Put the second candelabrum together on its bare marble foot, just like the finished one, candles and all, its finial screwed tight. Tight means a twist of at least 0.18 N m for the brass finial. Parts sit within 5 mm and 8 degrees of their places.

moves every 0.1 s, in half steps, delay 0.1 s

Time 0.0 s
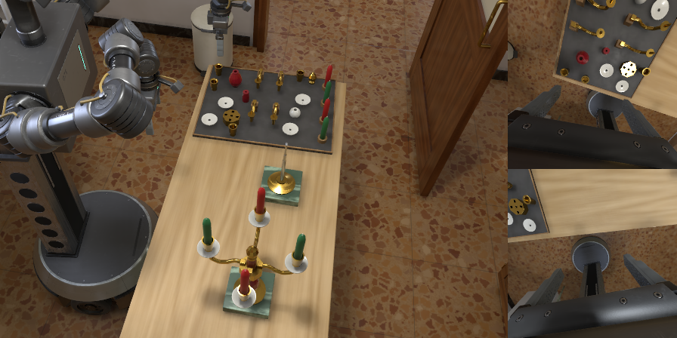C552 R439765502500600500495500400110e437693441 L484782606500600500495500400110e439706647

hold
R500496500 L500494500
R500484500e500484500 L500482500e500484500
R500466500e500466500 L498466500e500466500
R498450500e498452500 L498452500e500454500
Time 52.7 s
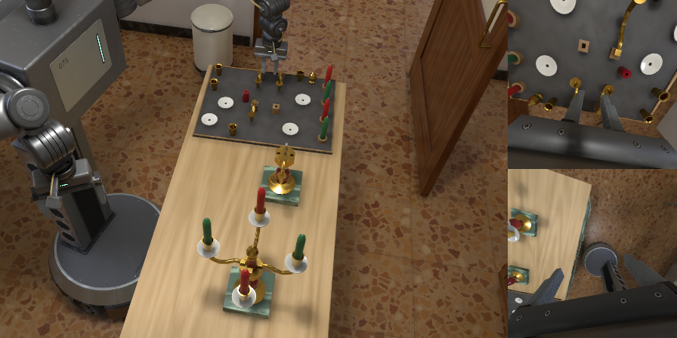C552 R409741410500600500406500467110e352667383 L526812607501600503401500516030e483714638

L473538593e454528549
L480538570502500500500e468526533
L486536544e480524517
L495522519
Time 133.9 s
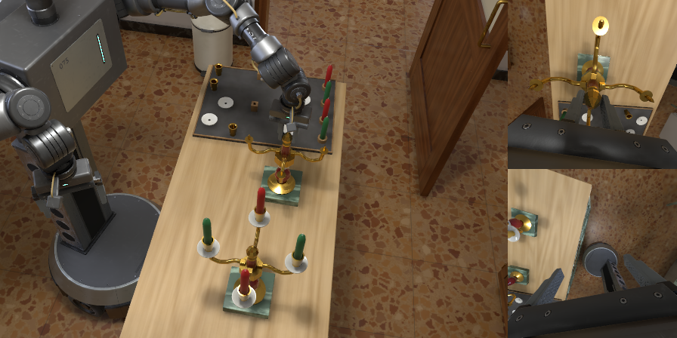C552 R409741410500600500406500467110e352667384 L535781498500600500408500539030e491696542

L496500499500616502500e500504500
L496500499500616500500e502504500
L496500499500616500500
L496500501500616500500e500498498
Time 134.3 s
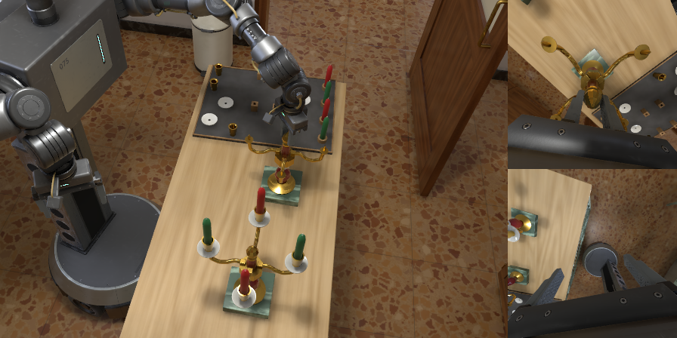C552 R409741410500600500406500467110e352667384 L535781498500600500474500597030e491696542

L496500501500616500500e502506498
L496500501500616502500
L496500501500616502500e500502498
L496500501500618500500e502506500
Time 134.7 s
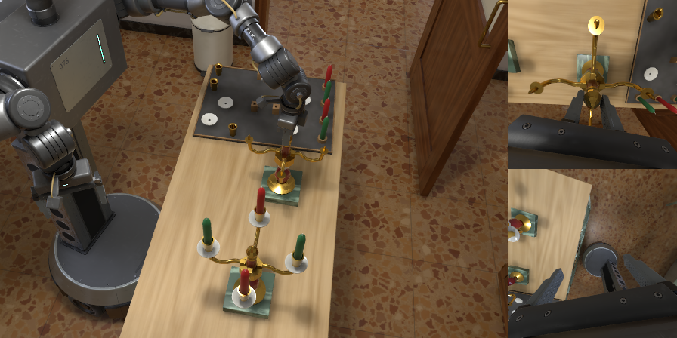C552 R409741410500600500406500467110e352667384 L536781498500600500544500590030e491696542

L496498501500616500500
L496498501500616500500e500500500
L496498503500616500500e500500500
L496498503500616500500e500498502
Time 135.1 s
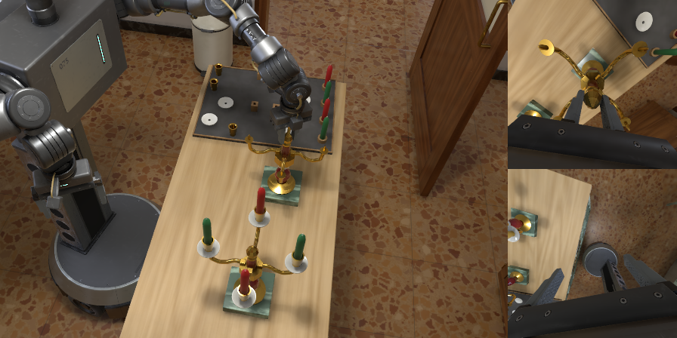C552 R409741410500600500406500467110e352667384 L536781497500600500598500520030e491696542

L496498503500616500500e500498502
L496498503500616500500e500498502
L498498502500616500500
L498498502500616500500
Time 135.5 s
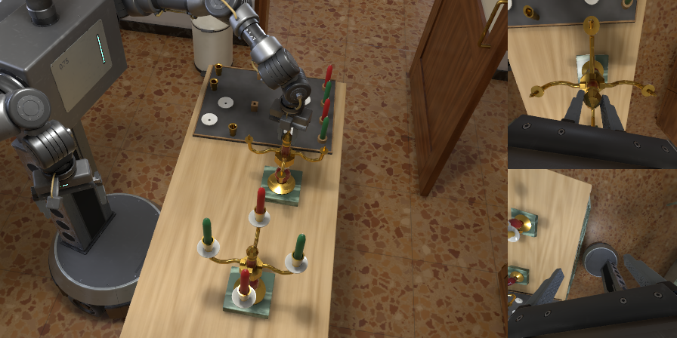C552 R409741410500600500406500467110e352667384 L535781497500600500581500442030e491695541

L498498500500616500500
L498498500500590500500
L498498500500548500500
L498498500500514500500
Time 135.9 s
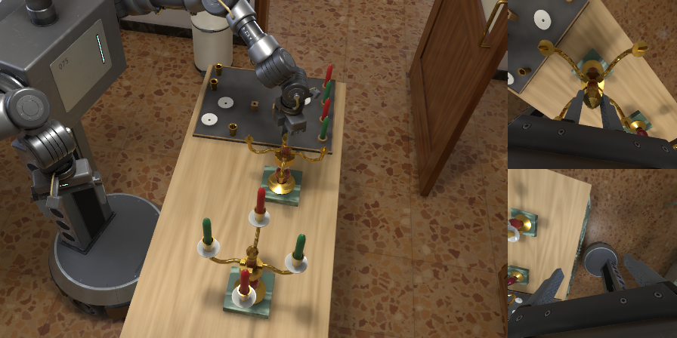C552 R409741410500600500406500467110e352667384 L535781497500600500535500406030e489692541

hold
hold
L498498500500500500514
L498498500500500500510
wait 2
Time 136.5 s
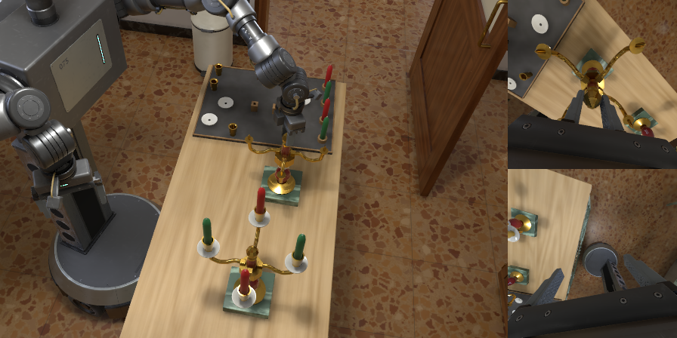C552 R409741410500600500406500467110e352667384 L535781497500600500532500405035e489691541

L500500502500474500500
L502500502500432500500
L502500502500398500500e511526505
L500500500500386500500
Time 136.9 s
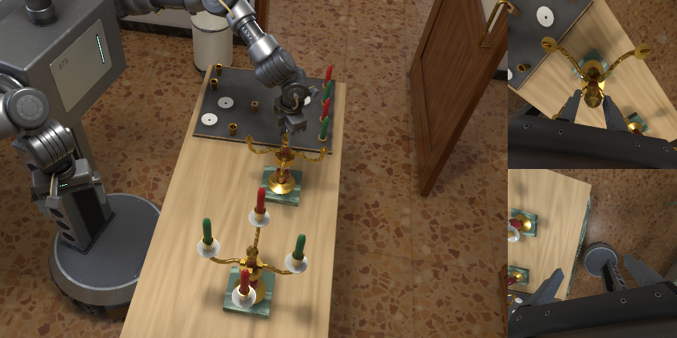C552 R409741410500600500406500467110e352667384 L535781497500600500551500414040e490692541

L500502500500384500500
L500502500500386500500
L500500500500386500500
L498500500500386500500
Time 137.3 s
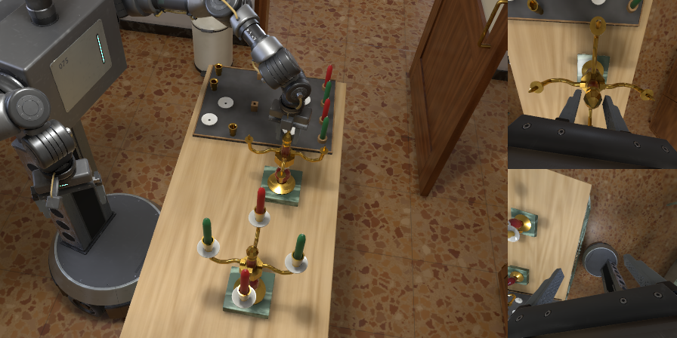C552 R409741410500600500406500467110e352667384 L535781497500600500597500477040e492698542

L500500500500384500500e502510498
L500500500500384500500e497496494
L500498500502384500500e496492499
L498500500500384500500
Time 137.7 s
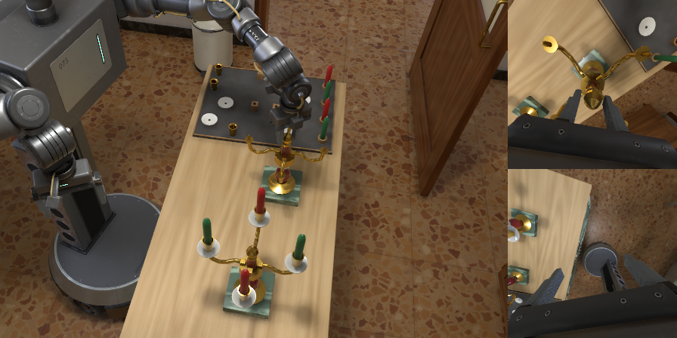C552 R409741410500600500406500467110e352667384 L535781498500600500584500555040e492700541

L498500500500384500500e503504504
L500500502500384500500e500498500
L502498502500386500500e497492496
L500500500500384500500e500500500
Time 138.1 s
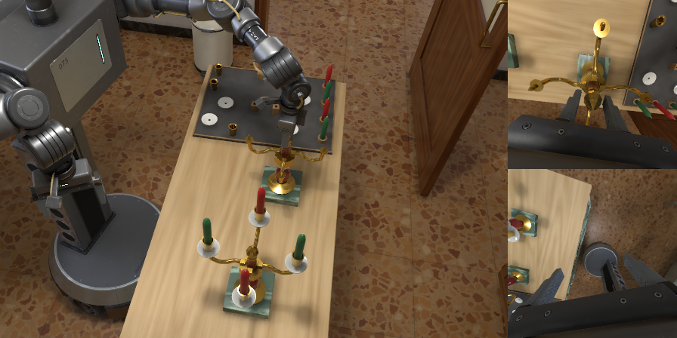C552 R409741410500600500406500467110e352667384 L535781498500600500518500598040e492700541

L498500500500384500500e500500498
L498502500500384500500e500500500
L498500500500386500500e500500500
L500500502500384500500e500498500
